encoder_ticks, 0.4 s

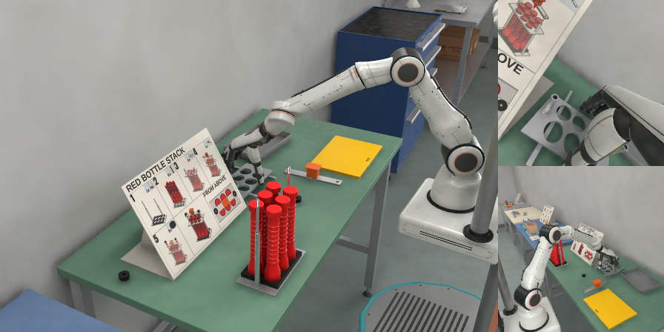R joints -25 31 90 -38 32 38, 722 282 38, 0 0 -100, 100 5 0, 119, tips 21 0 179, 29 139 180, 6 142 178, -18 144 173, -39 142 148. Torso joints 455. Base. Camera -229 1718 1052, 47 -73 -49, -84 -54 0
1758,2398,3075,1616,2408,2476,119,21,0,179,29,139,180,6,142,178,-18,144,173,-39,142,148,455,0,0,2048

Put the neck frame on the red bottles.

1758,2410,3084,1598,2387,2509,135,21,-15,176,30,144,178,6,144,178,-18,143,173,-39,144,148,455,0,0,2048
